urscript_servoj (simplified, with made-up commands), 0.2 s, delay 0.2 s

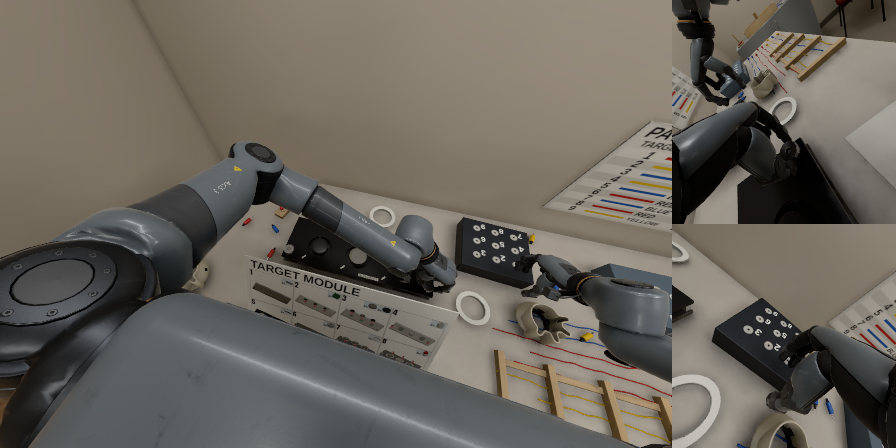R joints 37 104 -90 118 -3 -17 102, 451 -399 106, 0 1 -100, 100 2 0, 52, tips 17 12 124, 27 81 124, 6 81 125, -13 40 67. L joints 68 23 -98 100 58 -31 10, 385 -173 62, 0 0 -100, 3 100 0, 14, tips 16 -25 123, 25 -66 124, 6 -44 73, -13 -40 64. Torso joints 745. Base. Head 17 57. Camera 117 20 686, 52 16 -84, 29 -96 0
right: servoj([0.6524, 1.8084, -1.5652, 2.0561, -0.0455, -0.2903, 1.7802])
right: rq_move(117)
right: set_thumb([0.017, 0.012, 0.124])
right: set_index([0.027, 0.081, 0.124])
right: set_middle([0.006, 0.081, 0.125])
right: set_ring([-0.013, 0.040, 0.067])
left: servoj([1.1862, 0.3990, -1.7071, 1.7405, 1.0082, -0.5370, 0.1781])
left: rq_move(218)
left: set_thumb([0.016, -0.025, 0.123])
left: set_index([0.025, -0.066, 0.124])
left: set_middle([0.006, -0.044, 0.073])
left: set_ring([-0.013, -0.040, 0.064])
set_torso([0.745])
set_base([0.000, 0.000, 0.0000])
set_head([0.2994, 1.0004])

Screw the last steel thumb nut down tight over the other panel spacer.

right: servoj([0.6520, 1.8071, -1.5650, 2.0532, -0.0459, -0.2881, 1.7810])
right: rq_move(118)
right: set_thumb([0.017, 0.013, 0.124])
right: set_ring([-0.013, 0.040, 0.068])
left: servoj([1.2773, 0.3677, -1.7425, 1.6979, 1.2776, -0.4849, -0.0912])
left: rq_move(255)
left: set_thumb([0.018, -0.035, 0.121])
left: set_index([0.024, -0.056, 0.122])
left: set_middle([0.006, -0.044, 0.068])
left: set_ring([-0.013, -0.040, 0.060])
